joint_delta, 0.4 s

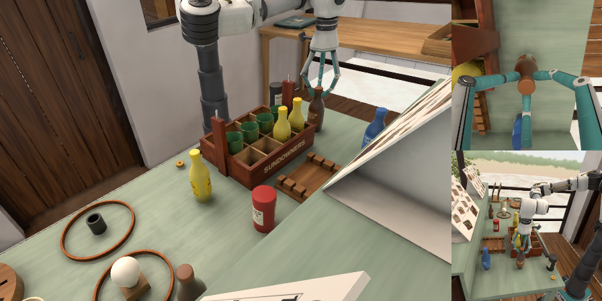R joints 63 43 -73 108 70 -94 21, 554 -184 149, 0 0 -100, 77 64 0, 24, tips 0 -19 200, 16 9 200, -16 9 200. Torso joints 492. Base. Camera 719 -1056 566, -43 67 -60, 87 48 -9

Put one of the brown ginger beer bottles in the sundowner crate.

R500500500500500500500479t500528489i466480484m534481484 B500500500
